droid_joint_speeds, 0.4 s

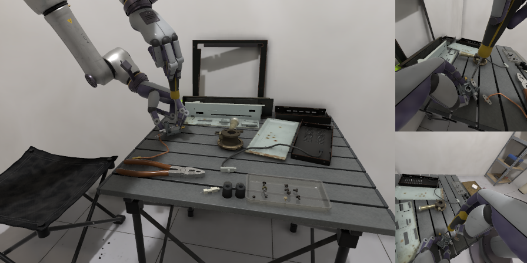R joints -25 92 32 131 -87 -28, 581 19 186, 24 1 -97, -27 -96 -7, 14, tips 13 36 136, 24 69 138, 6 64 137, -11 28 71. L joints 17 95 61 -112 -35 83, 602 62 23, -30 -55 -78, -88 48 0, 31, tips 16 -29 136, 24 -73 137, 6 -78 137, -11 -28 70. Camera 145 -487 320, 66 63 -40, 69 -72 -1

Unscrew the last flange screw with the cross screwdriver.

[0.01, 0.03, -0.02, 0.00, 0.01, 0.00, 1.00, 0.000, 0.000, 0.000, 0.000, 0.000, 0.000, 0.000, 0.000, 0.000, 0.000, 0.000, 0.000, 0.00, 0.00, 0.00, 0.00, 0.00, 0.00, 0.86, 0.000, 0.000, 0.000, 0.000, -0.002, 0.000, 0.000, 0.000, 0.000, 0.000, 0.000, 0.000]
